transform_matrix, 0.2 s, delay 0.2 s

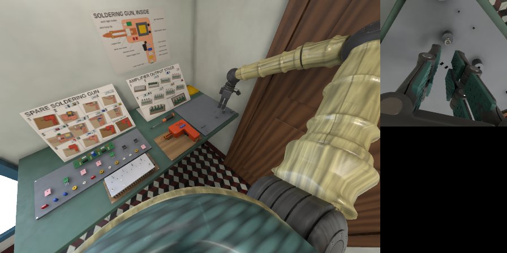R 689 -581 878, 10 9 -99, -65 76 0, 19. Base. Head -27 47. Camera 122 -38 1454, 61 -30 -73, -45 -89 0
matrix: -0.754 -0.649 0.102 0.689 -0.643 0.761 0.090 -0.581 -0.136 0.003 -0.991 0.878; gripper: 0.019
base: 0.000 0.000 0.000
head: -0.463 0.819

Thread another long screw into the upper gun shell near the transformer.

matrix: -0.748 -0.655 0.101 0.684 -0.649 0.755 0.091 -0.587 -0.136 0.003 -0.991 0.863
head: -0.460 0.818
